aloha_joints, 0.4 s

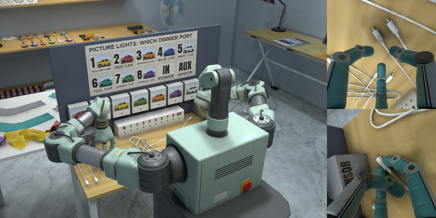R joints 90 48 -111 83 -155 86 77, 631 -473 18, 38 -52 -77, -45 62 -64, 19, tips 0 29 102, 13 4 148, -10 4 148. L joints 85 37 -85 93 -131 113 66, 533 195 57, 0 0 -100, 68 73 0, 32, tips 0 25 146, 21 -12 146, -21 -12 147. Torso joints 285. Base. Camera -626 583 924, 76 -45 -47, -51 -86 0
[1.488, 0.638, -1.483, 1.630, -2.284, 1.972, 1.159, 0.23, 0.000, 0.025, 0.146, 0.021, -0.012, 0.146, -0.021, -0.012, 0.147, 1.570, 0.842, -1.936, 1.443, -2.701, 1.509, 1.349, 0.14, 0.000, 0.029, 0.102, 0.013, 0.004, 0.148, -0.010, 0.004, 0.148, 0.285, 0.000, 0.000, 0.000]

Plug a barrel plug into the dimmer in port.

[1.488, 0.638, -1.483, 1.631, -2.284, 1.972, 1.160, 0.23, 0.000, 0.024, 0.147, 0.021, -0.012, 0.146, -0.021, -0.013, 0.147, 1.584, 0.846, -1.936, 1.448, -2.697, 1.521, 1.337, 0.03, 0.000, 0.028, 0.102, 0.009, 0.005, 0.147, -0.002, 0.005, 0.146, 0.285, 0.000, 0.000, 0.000]
